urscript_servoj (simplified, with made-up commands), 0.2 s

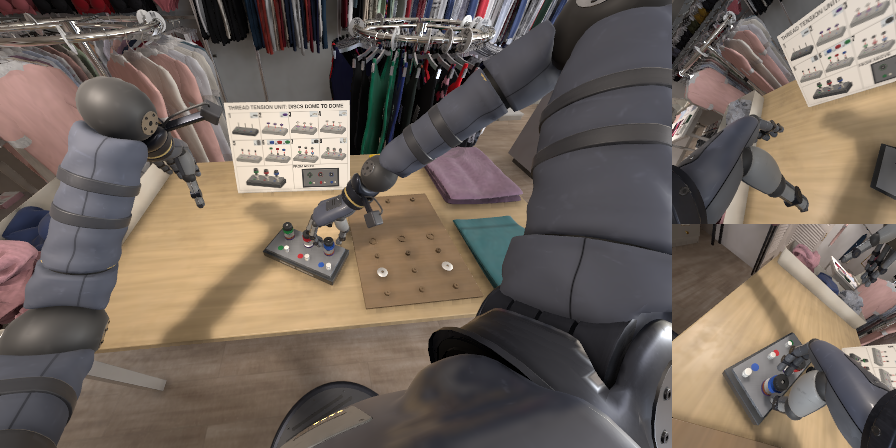R joints -42 141 13 122 -9 9 107, 444 -190 88, 0 0 -100, 48 88 0, 34, tips 15 22 124, 23 71 125, 6 71 125, -10 40 66, -21 39 59. L joints 67 6 -38 92 24 -111 41, 609 47 238, 0 0 -100, -100 0 0, 96, tips 15 12 123, 21 -106 124, 4 -106 125, -13 -107 122, -28 -104 102. Torso joints 655. Base. Camera 120 -38 545, 59 -32 -74, -47 -88 0
right: servoj([-0.7278, 2.4583, 0.2335, 2.1213, -0.1490, 0.1613, 1.8733])
right: rq_move(165)
right: set_thumb([0.015, 0.022, 0.124])
right: set_index([0.023, 0.071, 0.125])
right: set_middle([0.006, 0.071, 0.125])
right: set_ring([-0.010, 0.040, 0.066])
right: set_little([-0.021, 0.039, 0.059])
left: servoj([1.1639, 0.1100, -0.6556, 1.6015, 0.4177, -1.9415, 0.7124])
left: rq_move(0)
left: set_thumb([0.015, 0.012, 0.123])
left: set_index([0.021, -0.106, 0.124])
left: set_middle([0.004, -0.106, 0.125])
left: set_ring([-0.013, -0.107, 0.122])
left: set_little([-0.028, -0.104, 0.102])
set_torso([0.655])
set_base([0.000, 0.000, 0.0000])

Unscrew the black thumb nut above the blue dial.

right: servoj([-0.6814, 2.5512, 0.1769, 2.2500, 0.0826, -0.1641, 2.0008])
right: set_middle([0.007, 0.071, 0.125])
right: set_ring([-0.010, 0.040, 0.065])
left: servoj([1.1630, 0.1094, -0.6571, 1.6004, 0.4162, -1.9397, 0.7128])
set_base([0.000, 0.000, -0.0003])
